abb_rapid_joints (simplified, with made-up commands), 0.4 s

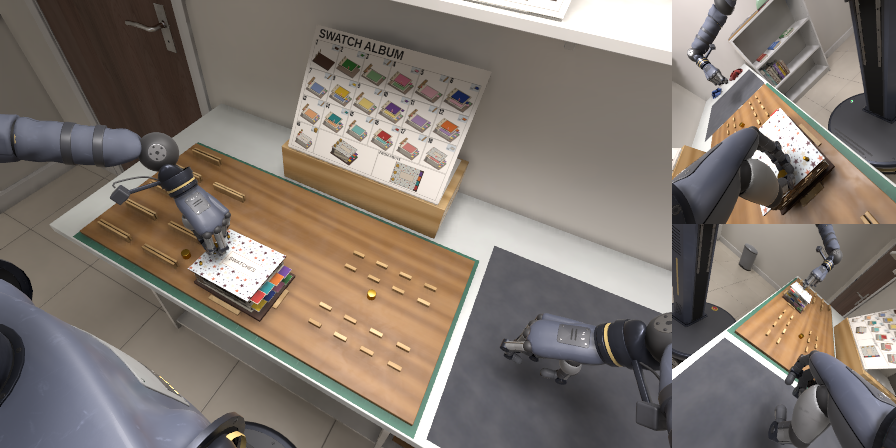R joints 70 74 -80 77 124 -79 -94, 464 -433 116, 0 0 -100, 0 100 0, 17, tips 17 24 107, 17 69 107, 6 43 74, -10 40 66, -21 39 60. L joints 80 66 -100 111 115 -55 -69, 401 212 91, 0 0 -100, 17 99 0, 3, tips 16 -37 123, 22 -49 122, 7 -61 125, -10 -42 56, -22 -41 51. Torso joints 706. Base. Camera 92 -241 748, 58 29 -76, 48 -87 3
T_ROB_R: MoveAbsJ [69.5,73.7,-80.5,77.2,124.5,-79.2,-94.2], v10, fine, tool0;
T_ROB_R: g_MoveTo 17.2;
T_ROB_R: Set_thumb [16.7,23.9,106.6];
T_ROB_R: Set_index [17.1,69.1,107.4];
T_ROB_R: Set_middle [6.4,43.2,74.0];
T_ROB_R: Set_ring [-9.8,40.2,66.1];
T_ROB_R: Set_little [-21.5,39.1,59.5];
T_ROB_L: MoveAbsJ [80.0,65.7,-100.2,111.2,114.8,-54.8,-68.6], v10, fine, tool0;
T_ROB_L: g_MoveTo 2.9;
T_ROB_L: Set_thumb [16.3,-36.8,122.7];
T_ROB_L: Set_index [21.7,-48.8,121.7];
T_ROB_L: Set_middle [6.9,-60.5,124.8];
T_ROB_L: Set_ring [-10.5,-42.4,56.1];
T_ROB_L: Set_little [-22.0,-41.4,50.9];
Set_torso [705.9];
Set_base [0.0,0.0,0.0];

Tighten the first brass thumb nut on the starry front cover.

T_ROB_R: MoveAbsJ [69.5,73.4,-80.5,76.5,124.6,-79.5,-94.4], v10, fine, tool0;
T_ROB_R: g_MoveTo 17.4;
T_ROB_R: Set_thumb [16.6,23.3,106.6];
T_ROB_R: Set_middle [6.4,43.4,73.5];
T_ROB_R: Set_ring [-9.8,40.2,65.5];
T_ROB_R: Set_little [-21.1,39.2,58.8];
T_ROB_L: MoveAbsJ [80.9,57.5,-99.7,103.2,119.8,-69.5,-89.1], v100, fine, tool0;
T_ROB_L: g_MoveTo 0.0;
T_ROB_L: Set_thumb [8.8,-60.0,112.5];
T_ROB_L: Set_index [21.1,-44.3,119.7];
T_ROB_L: Set_middle [5.2,-44.2,117.4];
T_ROB_L: Set_ring [-10.7,-42.6,55.9];
T_ROB_L: Set_little [-21.5,-41.3,50.9];
